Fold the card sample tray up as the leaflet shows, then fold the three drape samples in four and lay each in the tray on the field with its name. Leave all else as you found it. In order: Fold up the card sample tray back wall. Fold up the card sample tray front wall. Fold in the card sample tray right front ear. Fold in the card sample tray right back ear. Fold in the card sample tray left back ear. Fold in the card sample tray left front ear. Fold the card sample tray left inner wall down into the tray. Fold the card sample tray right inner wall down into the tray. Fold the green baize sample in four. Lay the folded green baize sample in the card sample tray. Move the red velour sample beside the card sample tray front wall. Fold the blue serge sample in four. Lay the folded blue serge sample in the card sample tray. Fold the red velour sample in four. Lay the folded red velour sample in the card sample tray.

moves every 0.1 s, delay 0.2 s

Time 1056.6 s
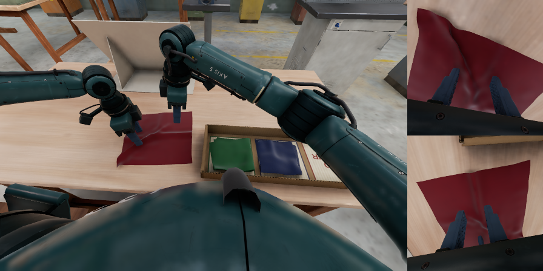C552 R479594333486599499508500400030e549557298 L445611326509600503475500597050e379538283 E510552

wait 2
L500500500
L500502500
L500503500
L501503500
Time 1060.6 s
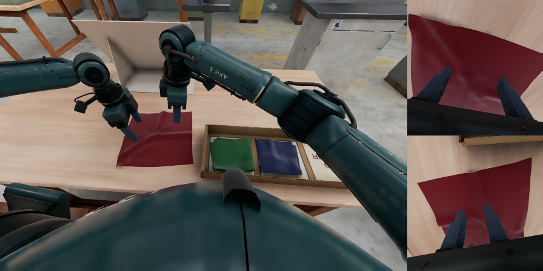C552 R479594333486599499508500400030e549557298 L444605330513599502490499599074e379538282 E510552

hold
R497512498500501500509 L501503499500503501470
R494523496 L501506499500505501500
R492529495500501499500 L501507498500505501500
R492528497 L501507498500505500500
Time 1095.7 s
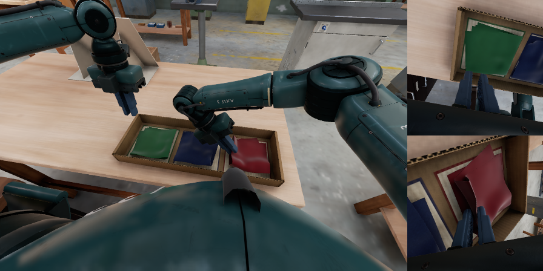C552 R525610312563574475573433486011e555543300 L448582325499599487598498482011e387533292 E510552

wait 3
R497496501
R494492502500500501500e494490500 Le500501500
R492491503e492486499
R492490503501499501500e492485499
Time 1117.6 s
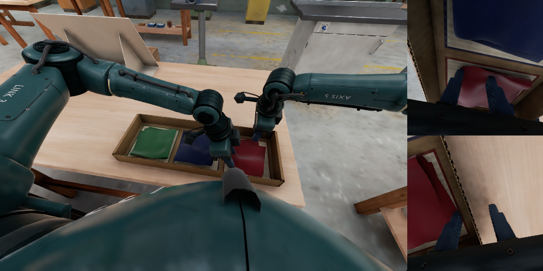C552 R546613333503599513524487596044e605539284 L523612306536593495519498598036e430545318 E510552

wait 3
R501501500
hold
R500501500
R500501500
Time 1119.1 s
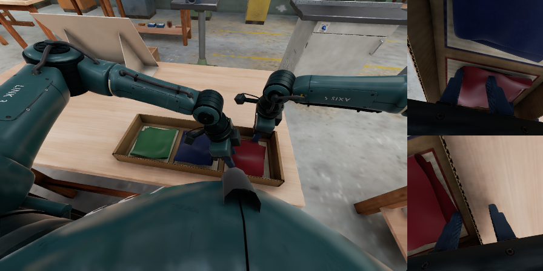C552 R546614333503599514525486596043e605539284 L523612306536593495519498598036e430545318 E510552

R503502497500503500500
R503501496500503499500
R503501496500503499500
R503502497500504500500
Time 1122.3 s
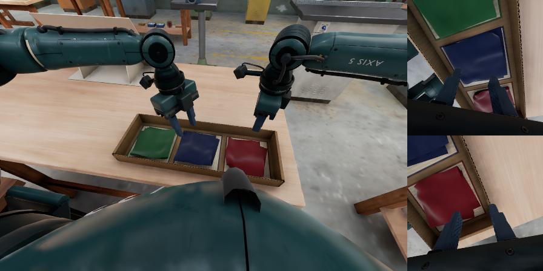C552 R539591325501600505535495593044e604529283 L487591319517598488568497573044e405534308 E510552

R488497496500500502500 L472496512503515504500
R487497496 L474498512503515504500
R487497496500500502500 L475500511503516504500e493496494
R487497496 L476501510502516503500
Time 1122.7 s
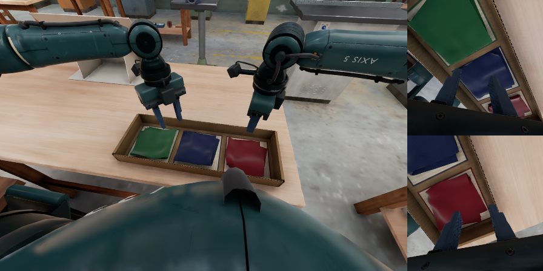C552 R534590323498600505535496593044e602529285 L475589324509599489582499557044e400533305 E510552

R488496496499500502500 L476502510502516503500
R488497496 L477502511502515504500
R488497497499500502500 L476501512502515504500
R488497497 L476501511502516503500
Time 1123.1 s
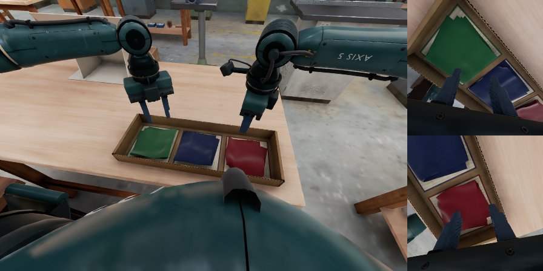C552 R529588322496600504535497594044e599528286 L465589328502600491593501536044e397533302 E510552

R488497497500500502500 L475502510503516503500
R487497496 L475503510503515504500
R488497496500500501500 L476503511502515504500
R488497497499500501500 L476502511502515503500
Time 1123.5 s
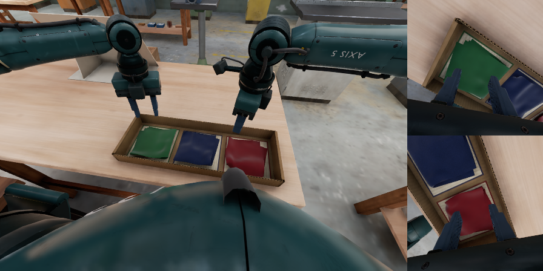C552 R524587320494600504535499594044e597528288 L454590333496600495599505514044e393533299 E510552

R488497497499500502500 L475502510502516503500e490498490
R488497496500500502500 L476502509502516504500
R489497496500500502500 L479501510502515504500
R493498497 L487501507502509502500
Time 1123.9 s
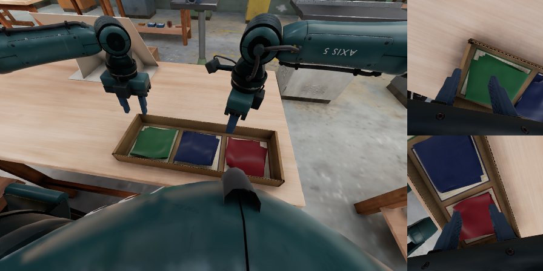C552 R519586319492600503535500594044e594528290 L444591337490600499599510492044e389534295 E510552

hold
hold
hold
R509492497500502499540 L500489493501500497540
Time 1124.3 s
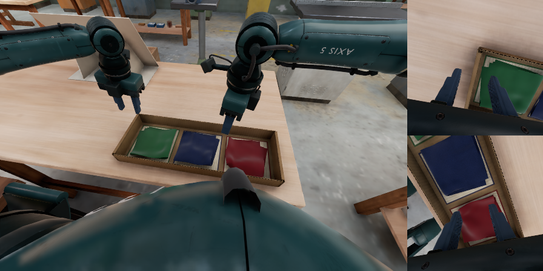C552 R516585317491600503535500594044e592527290 L439592339488599503597512481044e387534293 E510552

R517484492501505498540 L499478486503500494540
R522478489502506497540 L499471483504500493540
R522479489502506497540e515483486 L499472484504500493540
R523480490501506497540 L499473485503500493540
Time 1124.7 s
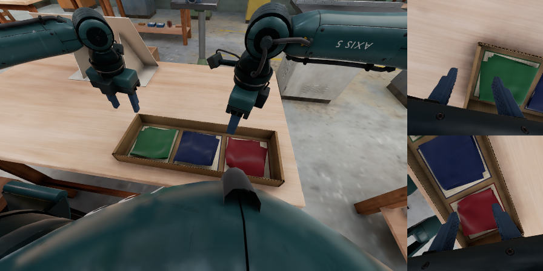C552 R521581316492600504539499592058e595525288 L439586336493600506598508482060e384534290 E510552

R524480488501505497539 L499474484503500494536
R530482482500505497500 L500476481502500496500
R536485477500505497500 L500480478
R540486474500505497500 L501482476
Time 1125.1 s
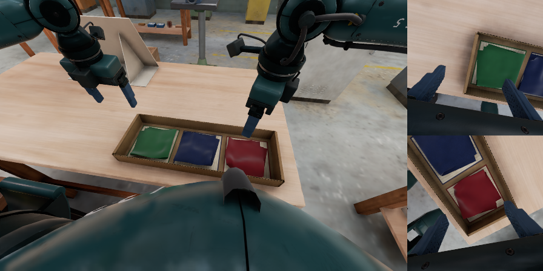C552 R531573311497600507546495588094e602520282 L439575329502599511598500482096e379533281 E510552

R541486473501505497500 L500483475
R540487473500505497500 L500483476
R540488473500505497500 L499483477
R541488473500505498500e526504457 L500482477
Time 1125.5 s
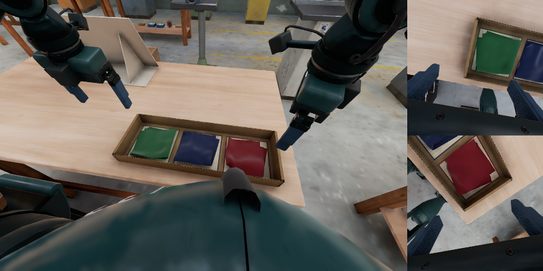C552 R547567300501600508553492585110e615518269 L439567319503599511598499482110e376532277 E510552

R540488474500504498500e523504456 L500483477
R526492483500503498500 L500489484
R509497494
hold
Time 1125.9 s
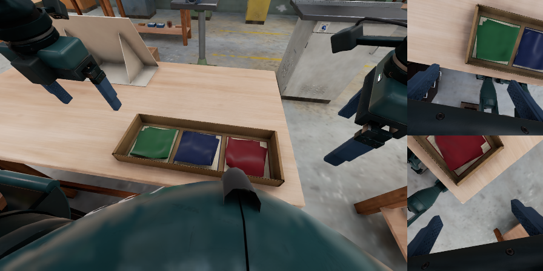C552 R564562289504600509558490581110e626520252 L439560310503599511598499482110e375531273 E510552

hold
hold
hold
R500500500 L500500500
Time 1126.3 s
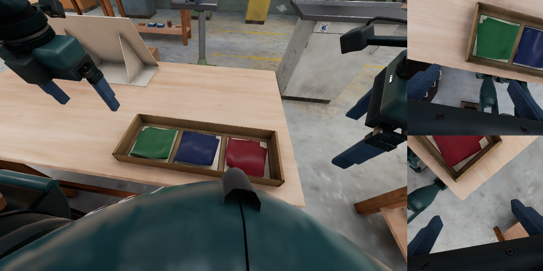C552 R565561289505599509558490581110e627520250 L439560309503599511598499482110e374531273 E510552

hold
hold
hold
hold
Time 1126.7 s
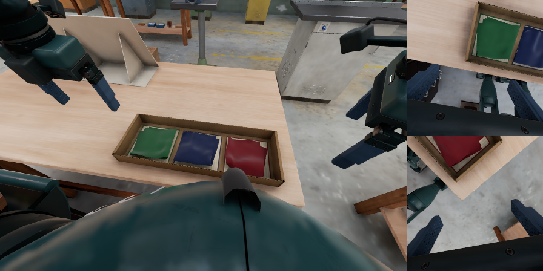C552 R565562289505599508558490581110e627520250 L439560309503599511598499482110e375531273 E510552

hold
hold
hold
hold
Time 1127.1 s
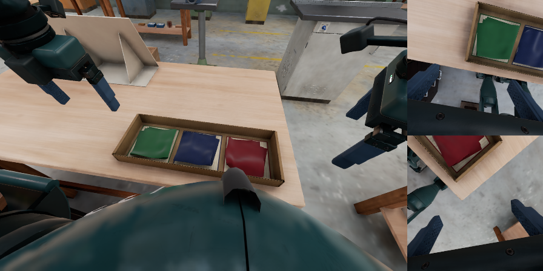C552 R565561289505599508558490581110e627520250 L439559309503599511598499482110e375531273 E510552

done
